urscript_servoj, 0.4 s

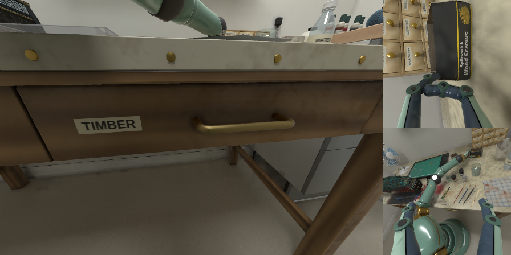R joints 141 25 -23 79 110 -113 130, 322 -84 368, 28 77 -57, 79 -52 -32, 83, tips 0 -50 96, 0 49 97. L joints 122 30 -121 36 81 -23 39, 752 329 42, 90 19 -38, -37 -8 -92, 0, tips 0 -18 70, 0 -14 97. Torso joints 68. Head 36 23. Camera 123 55 -26, 74 54 -39, 59 -81 0
servoj([2.4573, 0.4318, -0.3981, 1.3794, 1.9158, -1.9667, 2.2755]) # right
rq_move(0) # right
set_thumb([0.000, -0.050, 0.096]) # right
set_index([0.000, 0.049, 0.097]) # right
servoj([2.1361, 0.5183, -2.1126, 0.6317, 1.4103, -0.4013, 0.6810]) # left
rq_move(255) # left
set_thumb([0.000, -0.018, 0.070]) # left
set_index([0.000, -0.014, 0.097]) # left
set_torso([0.068])
set_head([0.6307, 0.4016])

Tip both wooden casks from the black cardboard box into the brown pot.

servoj([2.2782, 0.6526, -2.1578, 0.9473, 1.3283, -0.5745, 0.8174]) # left
set_thumb([0.000, -0.019, 0.069]) # left
set_index([0.000, -0.005, 0.095]) # left
